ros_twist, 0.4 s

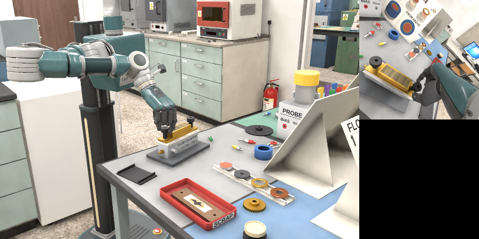R 439 -198 113, 0 0 -100, 99 -11 0, 18, tips 14 23 124, 17 67 126, 7 44 69, -10 41 62, -22 41 56. Base. Camera 1084 -1032 524, -54 77 -34, 82 57 -2

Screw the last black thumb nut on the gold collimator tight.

twist: {linear: {x: 0.000, y: 0.000, z: 0.000}, angular: {x: 0.00, y: 0.00, z: 0.00}}
gripper: {position: 0.004}
thumb: {thumb_x: -0.025, thumb_y: 0.025, thumb_z: -0.002}
index: {index_x: 0.025, index_y: -0.026, index_z: -0.002}
middle: {middle_x: 0.000, middle_y: 0.000, middle_z: 0.000}
ring: {ring_x: 0.000, ring_y: 0.000, ring_z: 0.000}
little: {little_x: 0.000, little_y: 0.000, little_z: 0.000}
cmd_vel: {linear: {x: 0.000, y: 0.000}, angular: {z: 0.000}}
